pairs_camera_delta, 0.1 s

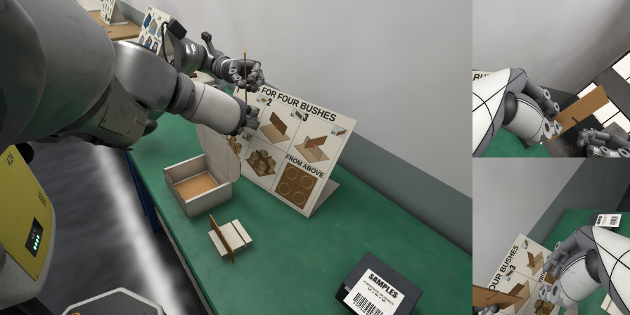R 8 -101 547, 27 -14 95, 83 53 -16, 22, tips 15 32 134, 26 70 136, 7 70 135, -11 44 71. L 26 -178 646, 0 66 -75, -100 6 5, 0, tips 17 -41 134, 26 -56 135, 7 -55 135, -11 -46 60. Base. Camera 624, 0 -78 -63

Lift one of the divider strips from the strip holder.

R: position x=-3 y=+21 z=+7 rotation rx=-1.6 ry=+1.0 rz=+9.9 grip=+1 thumb thumb_x=+0 thumb_y=+0 thumb_z=+0 index index_x=+0 index_y=+0 index_z=+0 middle middle_x=+0 middle_y=+1 middle_z=+0 ring ring_x=+0 ring_y=+0 ring_z=-1 | L: position x=+0 y=+0 z=+0 thumb thumb_x=-1 thumb_y=-13 thumb_z=-4 index index_x=-2 index_y=+6 index_z=-2 middle middle_x=-1 middle_y=+6 middle_z=-3 ring ring_x=+0 ring_y=+0 ring_z=+0 | base forward=+0 left=+0 turn_left=+0.0
